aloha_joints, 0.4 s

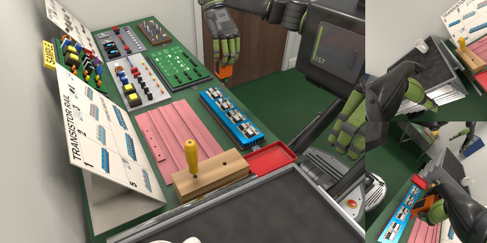R joints 103 56 -71 109 121 -81 -25, 386 -156 1019, 6 0 -100, 10 100 0, 35, tips 18 20 124, 22 70 126, 4 71 126, -12 71 122, -27 64 109. L joints 102 50 -46 98 76 -115 38, 456 289 1124, 0 0 -100, -100 0 0, 96, tips 15 12 123, 21 -106 124, 4 -106 125, -13 -107 122, -28 -104 102. Torso joints 275. Base. Camera 814 425 1431, -30 -67 -68, -87 49 -10
[1.780, 0.876, -0.810, 1.703, 1.330, -2.007, 0.669, 1.00, 0.015, 0.012, 0.123, 0.021, -0.106, 0.124, 0.004, -0.106, 0.125, -0.013, -0.107, 0.122, -0.028, -0.104, 0.102, 1.795, 0.985, -1.231, 1.904, 2.116, -1.405, -0.445, 0.37, 0.018, 0.020, 0.124, 0.022, 0.070, 0.126, 0.004, 0.071, 0.126, -0.012, 0.071, 0.122, -0.027, 0.064, 0.109, 0.275, 0.000, 0.000, 0.000]

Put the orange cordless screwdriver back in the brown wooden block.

[1.781, 0.874, -0.811, 1.700, 1.329, -2.007, 0.668, 1.00, 0.015, 0.012, 0.123, 0.021, -0.106, 0.124, 0.004, -0.106, 0.125, -0.013, -0.107, 0.122, -0.028, -0.104, 0.102, 1.780, 0.991, -1.240, 1.915, 2.107, -1.397, -0.449, 0.21, 0.021, 0.063, 0.107, 0.020, 0.046, 0.118, 0.005, 0.055, 0.121, -0.012, 0.066, 0.120, -0.027, 0.064, 0.109, 0.275, 0.000, 0.000, 0.000]
